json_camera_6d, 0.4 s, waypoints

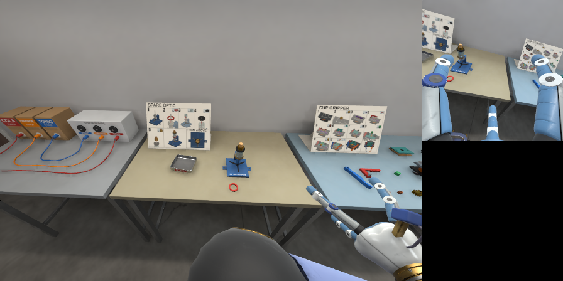R 332 150 361, 4 -42 90, 96 28 9, 142, tips 0 -82 147, 71 41 147, -71 41 147. Base. Camera 1491, 0 -78 -63
{"arm": {"position": [0.332, 0.150, 0.361], "rotation": [0.289, -0.861, -0.418, 0.956, 0.279, 0.086], "gripper": 0.142, "thumb": [0.000, -0.082, 0.147], "index": [0.071, 0.041, 0.147], "middle": [-0.071, 0.041, 0.147]}, "base": [0.000, 0.000, 0.000]}

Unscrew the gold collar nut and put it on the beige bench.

{"arm": {"position": [0.333, 0.150, 0.361], "rotation": [0.290, -0.861, -0.418, 0.956, 0.280, 0.088], "gripper": 0.142, "thumb": [0.000, -0.082, 0.147], "index": [0.071, 0.041, 0.147], "middle": [-0.071, 0.041, 0.147]}, "base": [0.032, 0.034, -0.065]}
